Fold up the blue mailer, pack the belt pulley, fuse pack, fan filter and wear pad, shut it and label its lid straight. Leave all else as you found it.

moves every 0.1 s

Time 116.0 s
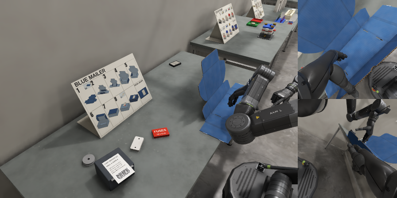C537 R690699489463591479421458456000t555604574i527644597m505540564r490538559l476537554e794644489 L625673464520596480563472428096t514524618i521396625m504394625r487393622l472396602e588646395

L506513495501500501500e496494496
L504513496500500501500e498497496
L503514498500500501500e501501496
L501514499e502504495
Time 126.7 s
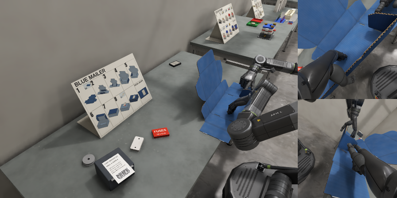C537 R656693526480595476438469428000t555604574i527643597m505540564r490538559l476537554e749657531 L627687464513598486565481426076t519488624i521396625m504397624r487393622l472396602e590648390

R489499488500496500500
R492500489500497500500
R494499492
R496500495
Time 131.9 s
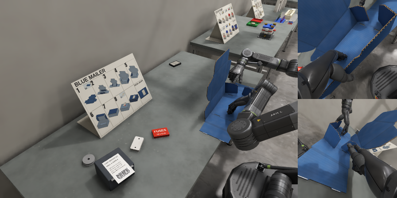C537 R642689541481595476440469426000t556603574i526642598m505540564r490538559l476537554e730655537 L627687464513598486565481426071t520482627i521396625m504397624r487393622l472396602e590648390

R489497487499503500500
R487498489500503500500
R486499490500503500500
R487500491500503500500
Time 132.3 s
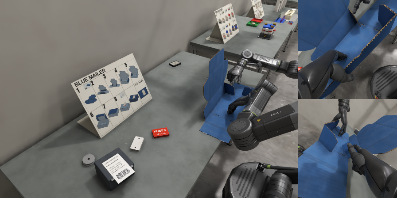C537 R637688536480595477437469429000t555604574i526643597m505540564r490538559l476537554e729657536 L627687464513598486565481426071t520482627i521396625m504397624r487393622l472396602e590648390

R490501493500503500500
R493501496
hold
R498500499
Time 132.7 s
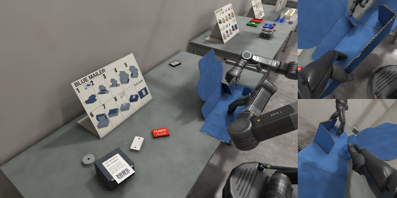C537 R635689534479595477435469431000t555604574i527643597m505540564r490538559l476537554e728658535 L627687464513598486565481426071t520482627i521396625m504397624r487393622l472396602e590648390

hold
hold
hold
R503500505500501500500
R507500510
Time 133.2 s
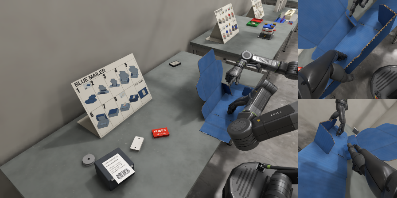C537 R635689535479595477435469431000t555604574i527644597m505540564r490538559l476537554e728658535 L627687464513598486565481426071t520482627i521396625m504397624r487393622l472396602e590648390

R512500517
R516500521499501501500
R520501524498503502500
R523501523498505502500 Lt501499500
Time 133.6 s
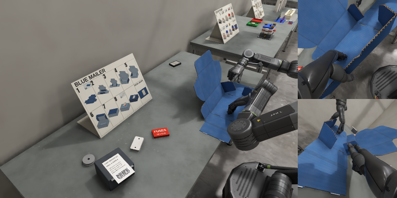C537 R640689541477594477434467432000t555604574i527644597m505540564r490538559l476537554e733656536 L627687464513598486565481426071t520482627i521396625m504397624r487393622l472396602e590648390

R524501521498507502500
R524502518497508503500
R525503511497510504500 Lt501500500
R527504504497511504500
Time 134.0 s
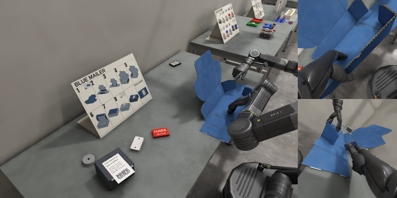C537 R651690549470592476429461442000t555604574i527644597m505540564r490538559l476537554e743656534 L627687464513598486565481426071t520482627i521396625m504397624r487393622l472396602e590648390

R531505497497512505500e547498483
R535505492497513505500e551498478
R537506487497513506500e552498470
R538507484496513506500
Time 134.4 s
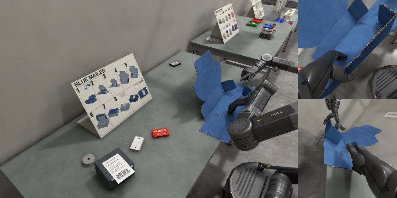C537 R665691547459589479423453457000t556603574i527644597m505540564r490538559l476537554e762655525 L627687464513598486565481426071t521482627i521396625m504397624r487393622l472396602e590648390

R536507483496513506500
R534507482496513505500
R531508482497514506500
R528510483498514506500
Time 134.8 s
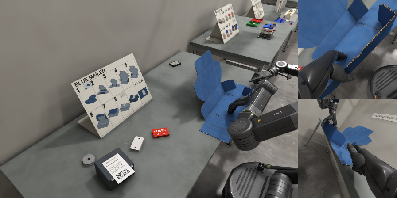C537 R677693541449584482421446472000t555604574i527644597m505540564r490538559l476537554e778656507 L627687464513598486565481426071t521482627i521396625m504396624r487393622l472396602e590648389

R527514483498514506500
R527516484499514507500
R525520483499514507500
R522522484499514507500e501507446
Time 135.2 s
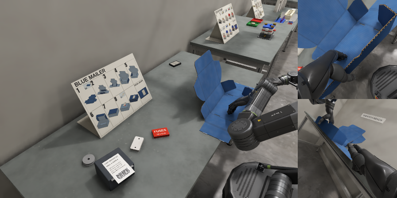C537 R690700534437578494423437491000t555604574i527644597m505540564r490538559l476537554e783660484 L627687464513598486565481426072t521482627i521396625m504396624r487393622l472396602e590648390

R515524486499514507500
R510526489499514506500
R503530492499513506500
R498533496500511505500
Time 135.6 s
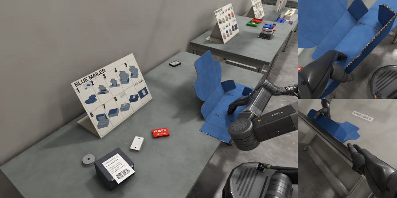C537 R694710530430571506429430506000t555604574i527644597m505540564r490538559l476537554e778664467 L627687464513598486565481426072t521482627i521396625m504396624r487393622l472396602e590648390

R491527499500508504500
R487517502500505502500e487510498
R483508506500503501500e494506506
R482503508
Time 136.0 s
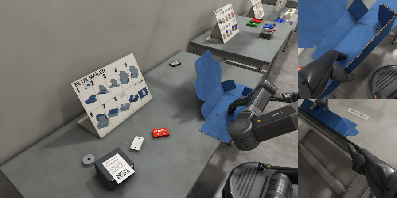C537 R690718531428568512433427512000t555604574i527644597m505540564r490538559l476537554e771669464 L627687464513598486565481426072t521482627i521396625m504396624r487393622l472396602e590648390

R487500506
hold
hold
hold
hold
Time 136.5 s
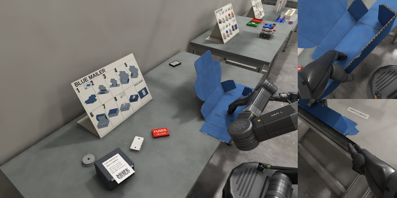C537 R687718532428568512433427512000t555604574i527644597m505540564r490538559l476537554e770670466 L627687464513598486565481426072t521483627i521396625m504396624r487393622l472396602e590648390

R497497501
R496493501
R496491502
R497491502
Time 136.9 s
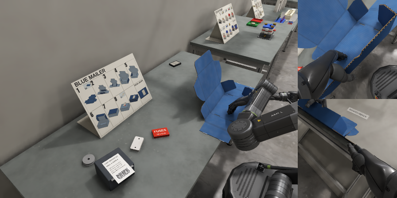C537 R687716532428568512433427512000t556603574i528643597m505540564r490538559l476537554e771670466 L627687464513598486565481426072t521483627i521396625m504396624r487393622l472396602e590648390

R497491502500500500500
R497490501
R497490502
R497491503500500500500
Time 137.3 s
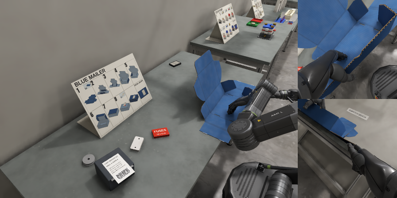C537 R686713533428568512433427511000t555604574i527643597m505540564r490538559l476537554e772669466 L627687464513598486565481426072t521483627i521396625m504396624r487393622l472396602e590648390

R498492503
R497492503
R497491502500499499500
R496490502500498499500
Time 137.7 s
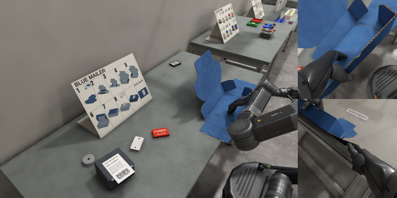C537 R685709534428568512433427511000t555604574i527643597m505540564r490538559l476537554e773668467 L627687464513598486565481426072t521483627i521396625m504396624r487393622l472396602e590648390

R495486502500497498500
R493483503499496498500e512491515
R493481503499495497500e514489520
R493482503500493497500e514490524
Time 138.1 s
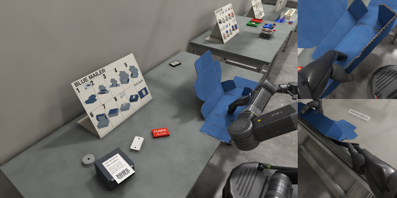C537 R683703535429570508430429508000t555604574i527642598m505540564r490538559l476537554e777665473 L627687464513598486565481426072t521483627i521396625m504396624r487393622l472396602e590648390

R493482503500491496500e512490528
R493482503500489496500 Lt499499500
R492481504500489495500 Lt498498500
R492483503500489496500 Lt497498500
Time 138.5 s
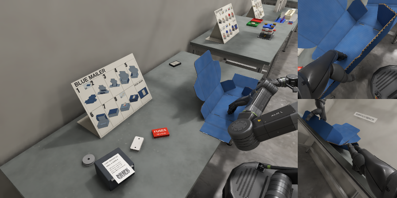C537 R681697536433574498426433498000t555604574i526641600m505540564r490538559l476537554e782661485 L627687464513598487565482426074t521484627i521396625m503394624r487393622l472396602e590648390

R491484503500489497500 Lt496498500
R490485502500488497500 Lt495497500
R490486502501488497500
R489487502501488498500
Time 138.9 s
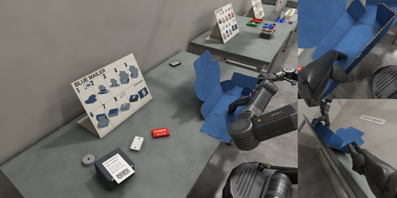C537 R678691536438577488424437486000t556603574i526641600m505540564r490538559l476537554e782658498 L627687464512598487565482427074t518484627i521396625m503393624r487393622l472396602e590648390

R489487502501488498500
R488488501500488498500
R488488501500488498500
R487489500500488498500
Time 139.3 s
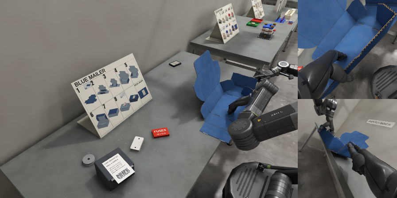C537 R675687536442579479426438473000t555604574i526642599m505540564r490538559l476537554e778656509 L627687464512598487565482427074t517483627i521396625m503393624r487393622l472396602e590648390

R487490500501488499500e487494526
R486491499501488499500
R485491498500488500500
R484490498500488500500
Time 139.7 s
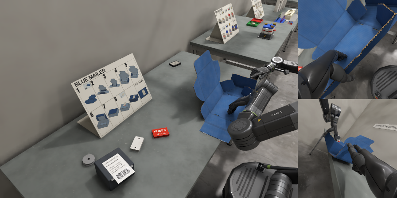C537 R670683536447579470431439461000t555604574i526643597m505540564r490538559l476537554e772654519 L627687464512598486565482427073t516482627i521396625m503394624r487393622l472396602e590648390

R484492497500489500500 Lt503499500
R484492497500488499500 Lt505500500
R484493495500488499500 Lt507500500
R483493494500489500500 Lt506500500
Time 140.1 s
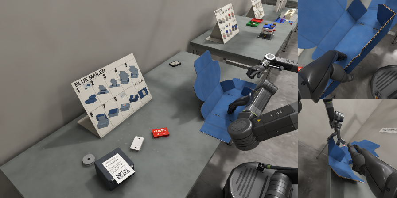C537 R664680534453580462438440450000t555604574i527643597m505540564r490538559l476537554e763654526 L627687464513598486565481426072t521482627i521396625m504394624r487393622l472396602e590648390

R482495492499490501500
R481497490498490502500 Lt501500500
R481497489498490502500
R481497488498491502500
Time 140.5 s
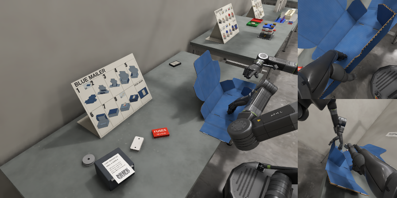C537 R657678530457578454448437443000t555604574i527643597m505540564r490538559l476537554e753657529 L627687464513598486565481426072t524482627i521396625m504395624r487393622l472396602e590648390

R484497490499492501500
R488498492499494501500
R493499495
hold
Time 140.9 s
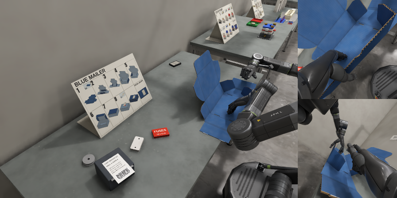C537 R653677526460576449454435439000t556603574i527643597m505540564r490538559l476537554e746659530 L627687464513598486565481426072t524482627i521396625m504395624r487393622l472396602e590648390

hold
hold
Lt493516498i500499500m500500501
Lt492530496
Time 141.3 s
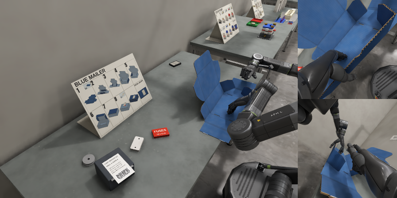C537 R653677526460576449454435439000t555604574i527643597m505540564r490538559l476537554e746659530 L627687464513598486565481426075t523485627i521396625m504395624r487393622l472396602e590648390

Lt495533494
Lt501529492
Lt507522490i500501500
Lt510510495m500500501
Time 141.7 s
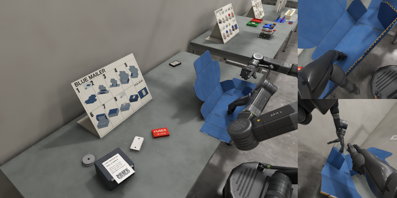C537 R653677526460576449454435440000t555604574i527643597m505540564r490538559l476537554e746659530 L627687464513598486565481426096t520523619i521395624m504395624r487393622l472396602e590648390

Lt510497499
Lt506487504
Lt507482506m500500501
Lt500488504
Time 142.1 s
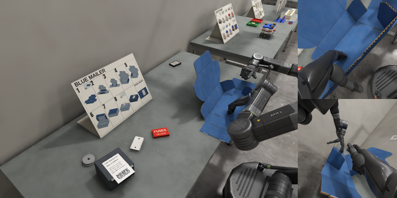C537 R653677526460576449454435440000t555604574i527643597m505540564r490538559l476537554e746659530 L627687464513598486565481426096t531516620i521396624m503395623r487393622l472396602e590648390

Lt498497501m501499501
Lt497504498m501498501
hold
R501499503500500499500t500501498m500506537r499504536l497504531
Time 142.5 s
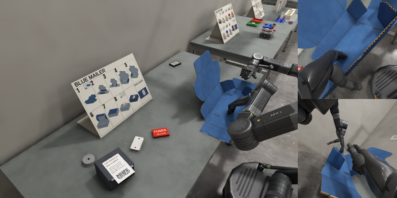C537 R653677526460576449454435440000t555604574i527643597m505540564r490538559l476537554e746659530 L627687464513598486565481427096t530515620i521396624m504394623r487393622l472396602e590648390

R505499508501501499500t500501500m499549563r496545562l489540550 Lt517502496
R511499515502502498500m499608540r493602540l486588527 Lt521501496
R517499522503502497500m499603508r493603506l489582503e514487507 Lt521500495
R521499526503503497500m500563481l488548481e515485508 Lt516499495
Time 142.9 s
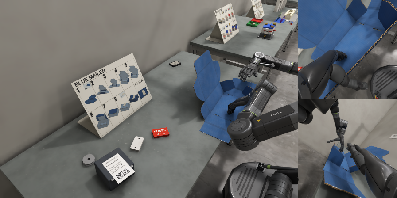C537 R657677532461578452451438439018t555604574i527643597m504630620r484624614l463611597e749656532 L627687464513598486565481426096t549517615i521396624m504394623r487393622l472396602e590648390

R522499527504503497500t500500501m500517488l497511489 Lt506499498
R522501525504503496500m500508493r500506494l497504496 Lt503500499
R521501525504503496500m500506494
R498499499500500500500t497501500m500505494 L499500500500500500500
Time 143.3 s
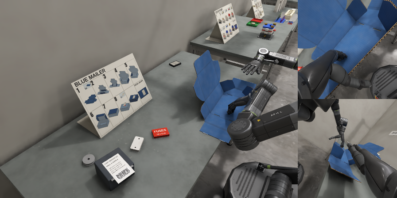C537 R666677542463582457445443438028t555604575i527643597m504650605r482644598l460623585e755651534 L627687464513598486565481427096t556516613i521396624m504394623r487393622l472396602e590648390

Rt500500499l500500499
Rt501500500l500501498
Rl500500499 Lt501499500
R500500499
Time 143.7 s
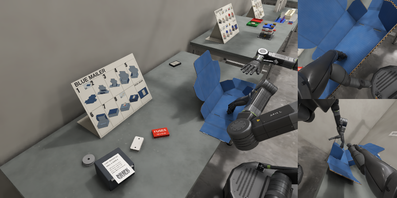C537 R664677540462581456447442438029t556604574i527643597m504653602r482645598l460624584e753652534 L627687464512598487565482426096t556516613i521396624m505393624r487393622l472396602e590648390

Rl500499501
R503500503
R507499509501501498500 L499503498t502500499
R515501516503503497500 L500504498t504500498
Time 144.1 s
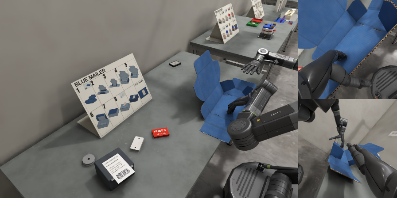C537 R665677541462582456446442438029t556604575i527643597m504653602r482645598l460623585e754652534 L627687464513598487565482426096t557515613i521396624m505393624r487393622l472396602e590648390

R520503522504504496500 L500505498
R522505524504504496500 L500506499t502500499
R521506524504504496500 L499507499t499500500
R519508521505504496500e511488503 L499508499
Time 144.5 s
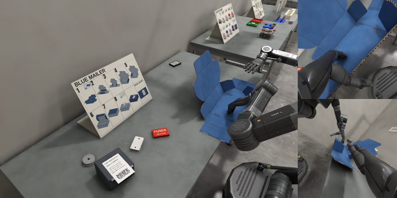C537 R674679551464586463440448439029t556604575i527643597m504653602r482645598l460623585e758648535 L627688464512599488565483426096t560515611i521396624m504394623r487393622l472396602e590648389

R517510518505504495500e511488503 L499509498t498501501
R515511516505504495500 Lt501500500
R513512514504504495500 L499509498
R510512511504504496500
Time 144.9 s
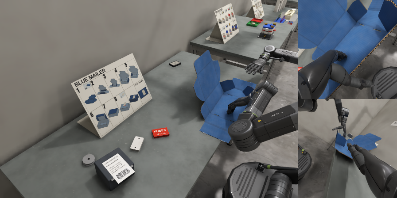C537 R681684558468590470434456439029t556604575i527643597m504653602r482645598l460623585e762644535 L627688464511599488565484426096t560516611i521396624m504394623r487393622l472396602e590648389

R508514508504504496500
R506518505503504497500
R504524504502503497500
R503528503502502498500
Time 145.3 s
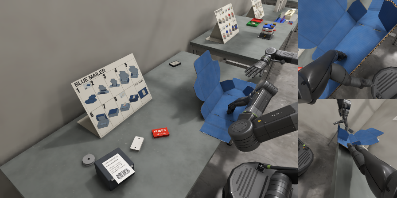C537 R685691560470592476429462441029t556604575i527643597m504653602r482645598l460623585e764645534 L627688464511599489565484426096t561516611i521396624m504394623r487393622l472396602e590649389

R502529503502502498500
R501524501502503498500
R499519498
R493514490501501499500
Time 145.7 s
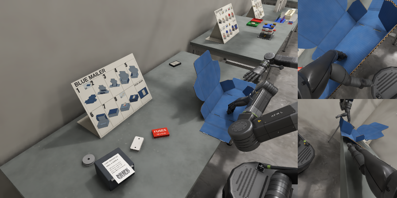C537 R686702561472594479426465443029t556604575i527643597m504653602r482645598l460623585e763648532 L627688464511599489565484426096t561516611i521396624m504394623r487393622l472396602e590649389

R487511481
R483506476
R482502477500499499500e502503496
R484500481e500501499
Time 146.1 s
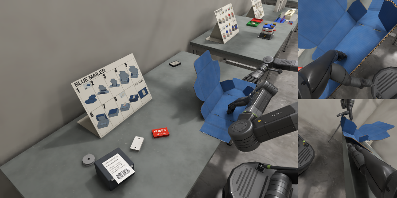C537 R680705553473594479426465442029t556604575i527643597m504653602r482645598l460623585e763651529 L627688464511599489565484426096t561516611i521396624m504394623r487393622l472396602e590649389

R488499486500499500500
R492499492
hold
hold
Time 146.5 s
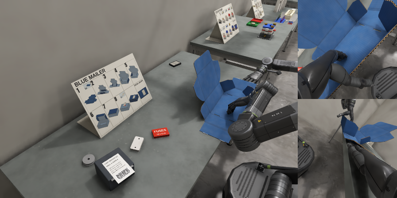C537 R677705549473594479426465442029t556604575i527643597m504653602r482645598l460623585e763651529 L627688464511599489565484426096t561516611i521396624m504394623r487393622l472396602e590648389

hold
R497499498500499500500
R495498496
R492497494499498500500
